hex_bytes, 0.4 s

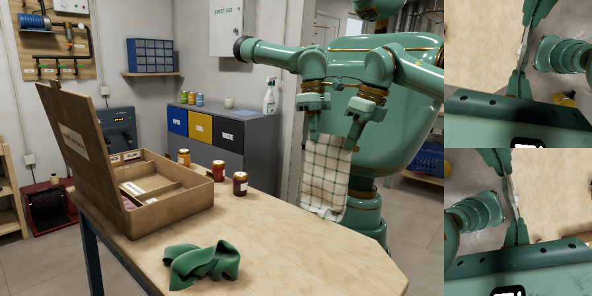R 269 205 786, 8 98 -20, -73 -8 -68, 2. L 339 205 712, -20 97 10, 73 8 67, 2. Base. Camera 438, 0 30 95, 100 -1 0

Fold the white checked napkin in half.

7DB9E18B383F81880CFFF7DE61C8B17BD8017F7FDF800800800
